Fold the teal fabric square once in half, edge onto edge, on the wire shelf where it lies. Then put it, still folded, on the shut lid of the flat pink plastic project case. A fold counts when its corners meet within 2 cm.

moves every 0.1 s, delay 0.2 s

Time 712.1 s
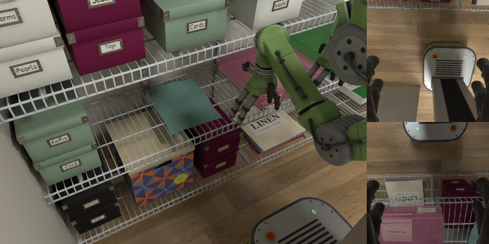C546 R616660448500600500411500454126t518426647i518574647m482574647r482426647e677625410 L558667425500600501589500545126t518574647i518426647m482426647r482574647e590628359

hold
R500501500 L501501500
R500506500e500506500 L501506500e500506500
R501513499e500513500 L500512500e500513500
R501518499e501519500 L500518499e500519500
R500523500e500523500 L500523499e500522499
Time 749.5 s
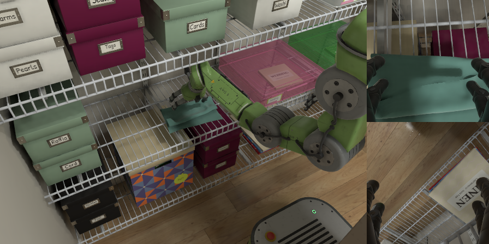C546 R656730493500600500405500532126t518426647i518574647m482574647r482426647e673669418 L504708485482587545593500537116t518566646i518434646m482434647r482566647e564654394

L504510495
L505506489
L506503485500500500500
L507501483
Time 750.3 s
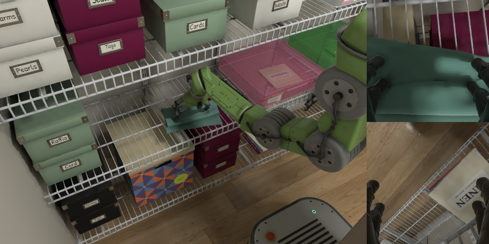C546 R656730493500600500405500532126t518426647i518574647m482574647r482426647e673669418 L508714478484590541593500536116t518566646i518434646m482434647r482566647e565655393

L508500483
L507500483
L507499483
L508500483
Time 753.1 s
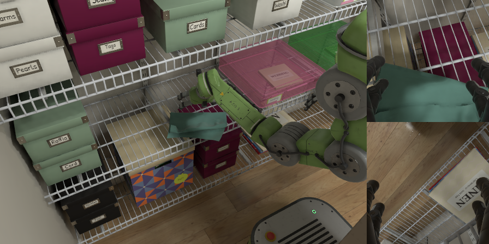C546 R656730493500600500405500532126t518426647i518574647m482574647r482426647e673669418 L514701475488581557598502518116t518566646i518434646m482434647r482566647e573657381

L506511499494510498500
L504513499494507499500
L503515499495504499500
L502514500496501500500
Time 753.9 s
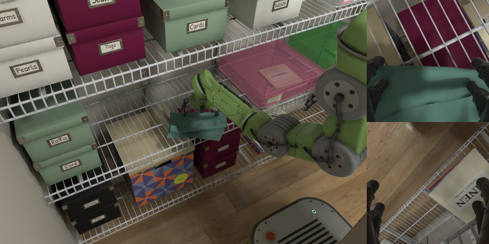C546 R656730493500600500405500532126t518426647i518574647m482574647r482426647e673669418 L518713474501590545600500499116t518566646i518434646m482434647r482566647e568656388

hold
L501500499
L500501499
L500502499
hold
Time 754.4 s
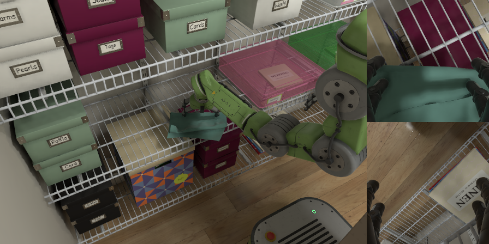C546 R656730493500600500405500532126t518426647i518574647m482574647r482426647e673669418 L518713474501590544600500499116t518566646i518434646m482434647r482566647e568656388

L501501500
L501502500
L500502499
L500501499
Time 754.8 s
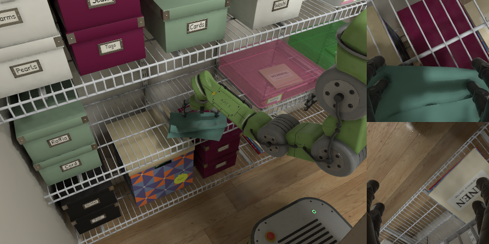C546 R656730493500600500405500532126t518426647i518574647m482574647r482426647e673669418 L518714475501590544600500499116t518566646i518434646m482434647r482566647e568657388

hold
hold
L499501502500499500500
L495502507500497500500
L493502511500495500500
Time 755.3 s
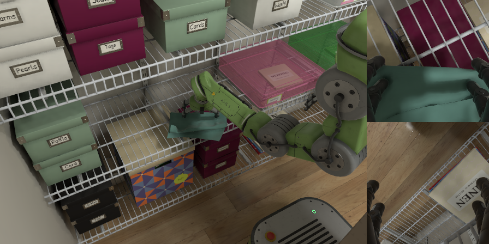C546 R656730493500600500405500532126t518426647i518574647m482574647r482426647e673669418 L517715475501590544600500499116t518566646i518434646m482434647r482566646e568657388

L492501512500494500500
L492501511500495501500
L493501511500495501500
L495501507r500499501
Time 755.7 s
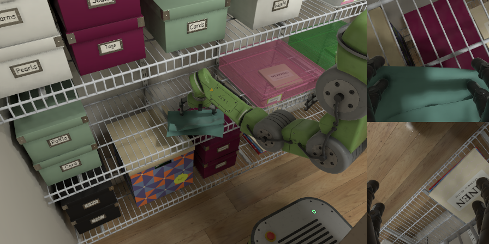C546 R656730493500600500405500532126t518426647i518574647m482574647r482426647e673669418 L514715479498590544600500506116t518566646i518434646m482434646r482567646e565656392

L498501503
Lr500498501
Lr500497501
hold
L499501503500498500500r500496501
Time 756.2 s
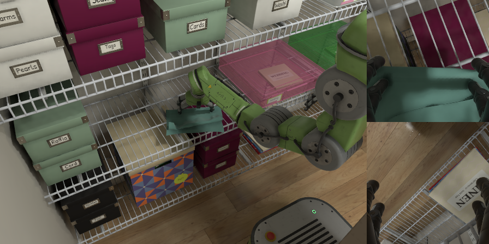C546 R656730493500600500405500532126t518426647i518574647m482574647r482426647e673669418 L512715482496590543600500510116t518566646i518434646m482434647r482568646e563655395

L495501508501495500500
L492501512501494501500
L491501513500494501500r500497501
L491501514500493501500
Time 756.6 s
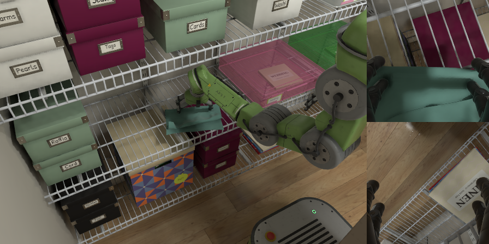C546 R656730493500600500405500532126t518426647i518574647m482574647r482426647e673669418 L511715484494590543599500514116t518566646i518434646m482434646r482567646e563654396

L491501513500493501500r500496501
L491501513501494501500
L491501513501494501500
L491501513500493501500
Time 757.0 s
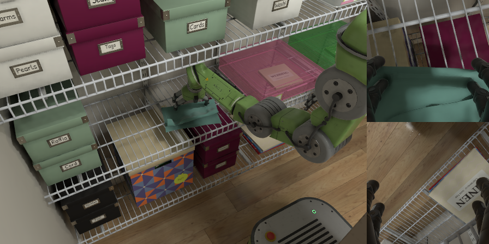C546 R656730493500600500405500532126t518426647i518574647m482574647r482426647e673669418 L507715490490590542597500523116t518566646i518434646m482434646r482567646e560652402

L491501514500493501500
L491501513500494501500
L492501511501494501500
L494501508m500501501
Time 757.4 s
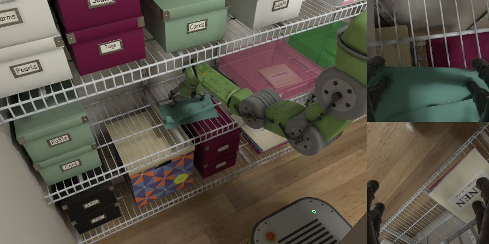C546 R656730493500600500405500532126t518426647i518574647m482574647r482426647e673669418 L502715496486590541595499533116t518566646i518434646m482434646r482566646e556649408

L497501503500498501500
L500501500
L501501499
hold
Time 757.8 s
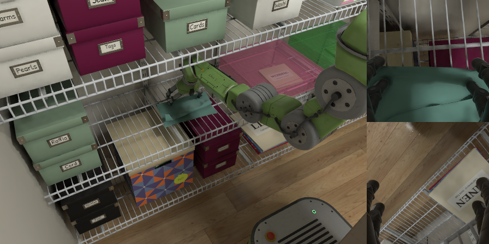C546 R656730493500600500405500532126t518426647i518574647m482574647r482426647e673669418 L500715499484590541593500537116t518566646i518434646m482434647r482566647e554647411

L501500498r500497501
L502499496500501501500m500501500
L502498494
L503499493r500498501
L502499495m500499499r500499501
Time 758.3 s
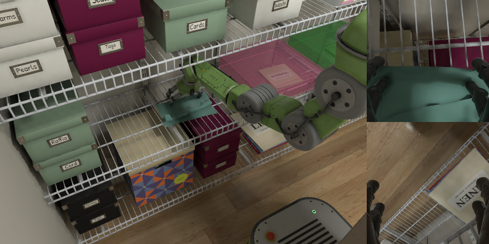C546 R656730493500600500405500532126t518426647i518574647m482574647r482426647e673669418 L500714499484590541593500537116t518566646i518434646m482434647r482565647e555647411

hold
Lr500501500
L501500499
L501500499
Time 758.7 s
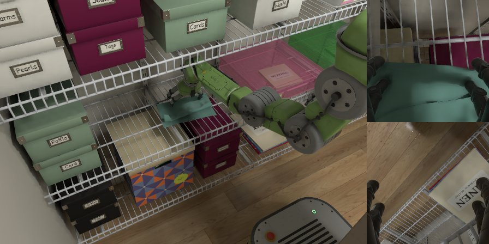C546 R656730493500600500405500532126t518426647i518574647m482574647r482426647e673669418 L501714497484590541593500536116t518566646i518434646m482434646r482564648e556648409

L502500496r500501499
L504499491500500499500r500501499
L505499487r500501499
L505499486
L506499486
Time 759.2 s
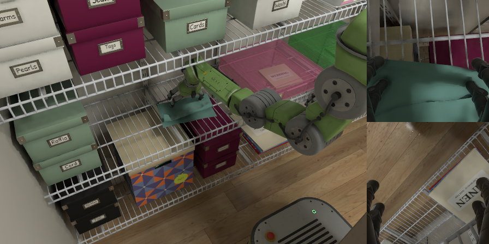C546 R656730493500600500405500532126t518426647i518574647m482574647r482426647e673669418 L502714495484590541593500536116t518566646i518434646m482434646r482565647e557649407

L506499486
L505499487
L505499487
L504499490
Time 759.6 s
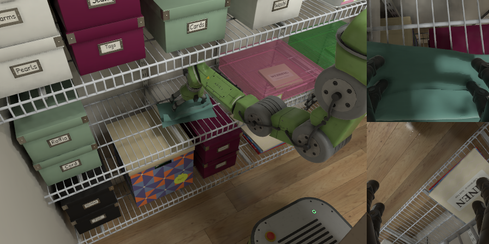C546 R656730493500600500405500532126t518426647i518574647m482574647r482426647e673669418 L504714490485590541593499536116t518566646i518434646m482434646r482566646e560652402

L502500495
hold
hold
hold
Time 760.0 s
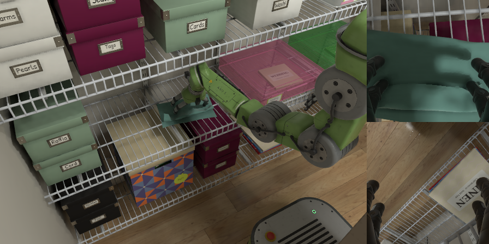C546 R656729493500600500405500532126t518426647i518574647m482574647r482426647e673669418 L506714485484590541593499536116t518566646i518434646m482434646r482566646e562653398

L503499494
L505499489
L506500486
L505499487
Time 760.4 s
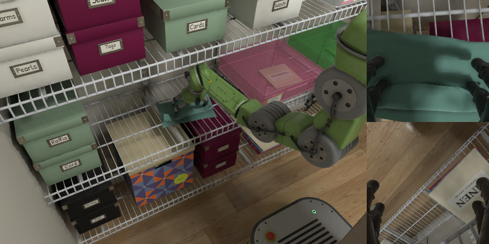C546 R656730493500600500405500532126t518426647i518574647m482574647r482426647e673669418 L506714485485590541593499536116t518566646i518434646m482434646r482566646e563653398

L505500487
L505499488
L505500488
L504499489
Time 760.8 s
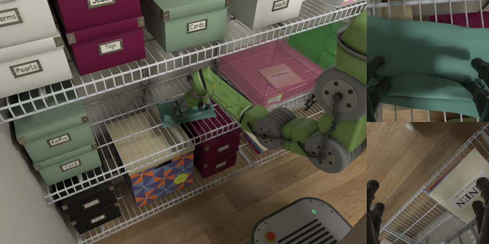C546 R656729493500600500405500532126t518426647i518574647m482574647r482426647e673669418 L508714479484590541593499536116t518566646i518434646m482434646r482566646e566655393

L503500493
hold
hold
hold
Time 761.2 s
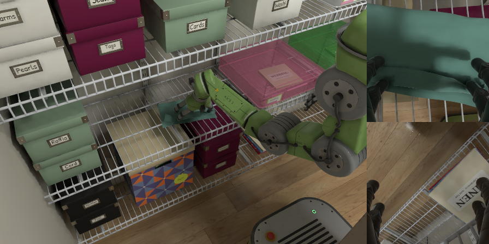C546 R656729493500600500405500532126t518426647i518574647m482574647r482426647e673669418 L510714475484590541593499536116t518566646i518434646m482434646r482566646e568656389

hold
L503499493
L505499488
L506500485
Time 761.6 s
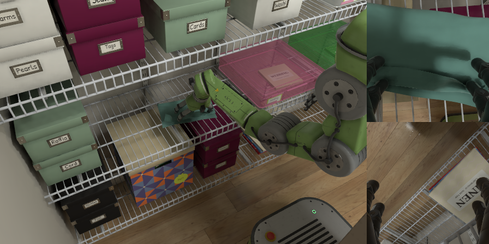C546 R656730493500600500405500532126t518426647i518574647m482574647r482426647e673669418 L510714475485590541593499536116t518566646i518434646m482434646r482566646e568656389

L506499485
L506500484
L506499485
L505493488501500500500
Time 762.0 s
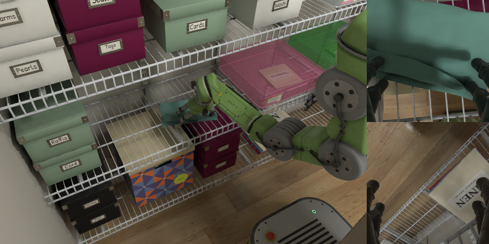C546 R656730493500600500405500532126t518426647i518574647m482574647r482426647e673669418 L512714469484590541593500536116t518566646i518434646m482434646r482566646e572657384

L503487492502500501500
L499482500504500502500
L495481507505500502500
L490480515506500503500
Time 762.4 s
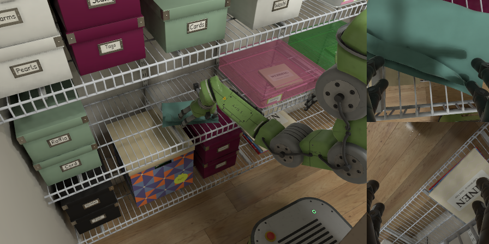C546 R656730493500600500405500532126t518426647i518574647m482574647r482426647e673669418 L514711464484589543593500536116t518566646i518434646m482434646r482566646e575657379

L487481521507500503500
L488484522508500503500
L489485519507500503500
L492488514505500502500
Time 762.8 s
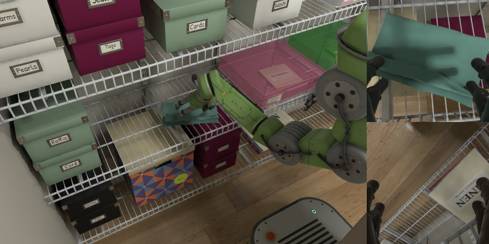C546 R656730493500600500405500532126t518426647i518574647m482574647r482426647e673669418 L510703470481584550593500536116t518566646i518434646m482434646r482566646e573656381

L494491509504500502500
L497495504
L499497501
hold
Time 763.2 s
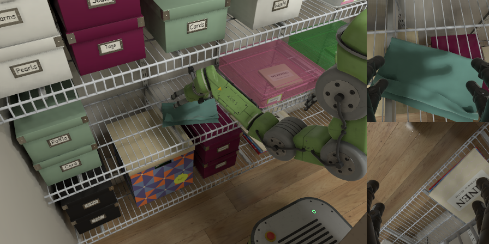C546 R656730493500600500405500532126t518426647i518574647m482574647r482426647e673669418 L506698477478579557593500536116t518566646i518434646m482434646r482566646e571655384

hold
L501503501498503499500
L501508502496505499500
L500512503495507498500
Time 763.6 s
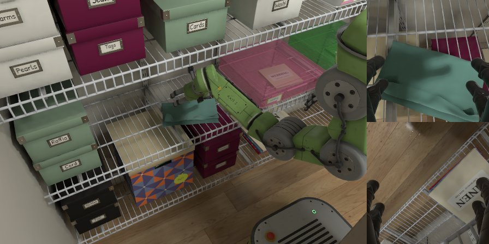C546 R656730493500600500405500532126t518426647i518574647m482574647r482426647e673669418 L506697478477579557593500536116t518566646i518434646m482434646r482566646e571655384

L500514504494509498500
L500515505493510498500
L501517505492511497500
L501514504492510498500
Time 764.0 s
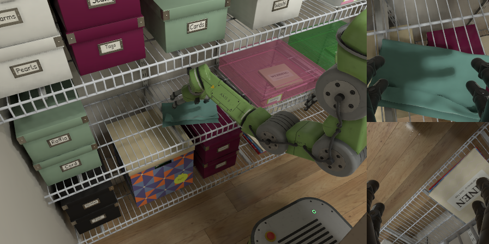C546 R656730493500600500405500532126t518426647i518574647m482574647r482426647e673669418 L506704480487584552597500524116t518566646i518434646m482434646r482566646e567654389

L501511503494507498500
L501511499497504499500
L501511495498502500500
L501509492499501500500
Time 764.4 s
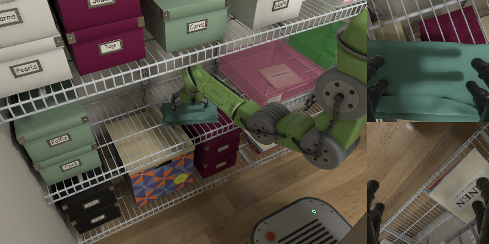C546 R656730493500600500405500532126t518426647i518574647m482574647r482426647e673669418 L506710482496589545599499512116t518566646i518434646m482434646r482566646e561652395

L501506491
L502503490
L502500489
L501497489
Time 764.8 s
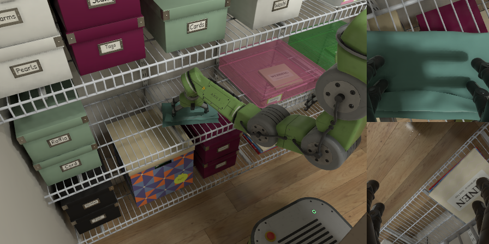C546 R656730493500600500405500532126t518426647i518574647m482574647r482426647e673669418 L507714478496590544599499510116t518566646i518434646m482434646r482566646e561653394

L501496489
L502496489
L502496490
L502497489
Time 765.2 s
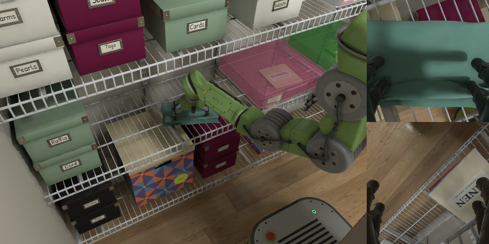C546 R656730493500600500405500532126t518426647i518574647m482574647r482426647e673669418 L507713474496590544599499510116t518566646i518434646m482434646r482566646e563654391

L501497489
L501499489
L501501489
L502502489
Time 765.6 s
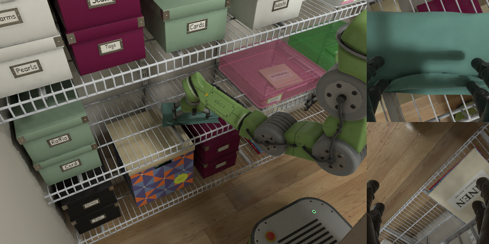C546 R656730493500600500405500532126t518426647i518574647m482574647r482426647e673669418 L508712469496590544599499510116t518566646i518434646m482434646r482566646e565654388

L502502489
L501502489
L501502489
L501501489
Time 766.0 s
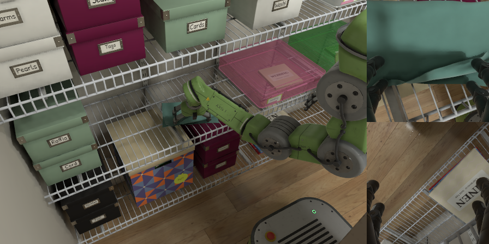C546 R656730493500600500405500532126t518426647i518574647m482574647r482426647e673669418 L508713464496590544599499510116t518566646i518434646m482433646r482566646e567655385

L502500488
L502495489
L502489493
L501484501502500500500
